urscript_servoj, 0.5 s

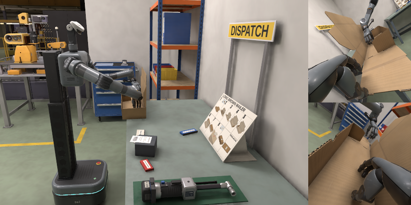R joints 60 47 -84 80 -70 35 128, 518 -16 868, 0 0 -100, 21 98 0, 53, tips 16 14 123, 27 88 124, 6 79 124, -16 84 121. L joints 14 37 15 74 87 -89 -78, 535 396 892, 14 -31 -94, -40 85 -34, 52, tips 17 -13 124, 27 -81 124, 6 -81 124, -16 -81 121. Torso joints 726. Base. Camera 496 -1814 1522, 10 94 -31, 100 -10 1
servoj([1.0482, 0.8196, -1.4690, 1.3945, -1.2266, 0.6107, 2.2262]) # right
rq_move(113) # right
set_thumb([0.016, 0.014, 0.123]) # right
set_index([0.027, 0.088, 0.124]) # right
set_middle([0.006, 0.079, 0.124]) # right
set_ring([-0.016, 0.084, 0.121]) # right
servoj([0.2477, 0.6462, 0.2704, 1.2956, 1.5244, -1.5599, -1.3593]) # left
rq_move(117) # left
set_thumb([0.017, -0.013, 0.124]) # left
set_index([0.027, -0.081, 0.124]) # left
set_middle([0.006, -0.081, 0.124]) # left
set_ring([-0.016, -0.081, 0.121]) # left
set_torso([0.726])
set_base([0.000, 0.000, 0.0000])

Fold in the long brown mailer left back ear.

servoj([1.0203, 0.8000, -1.4765, 1.3573, -1.2266, 0.6048, 2.1910]) # right
rq_move(110) # right
set_thumb([0.017, 0.012, 0.124]) # right
set_index([0.027, 0.083, 0.125]) # right
set_middle([0.006, 0.083, 0.124]) # right
servoj([0.5179, 0.5934, 0.0863, 1.0672, 1.3113, -1.3734, -1.2353]) # left
rq_move(116) # left
set_thumb([0.017, -0.012, 0.124]) # left
set_torso([0.725])
set_base([0.000, 0.000, 0.0002])
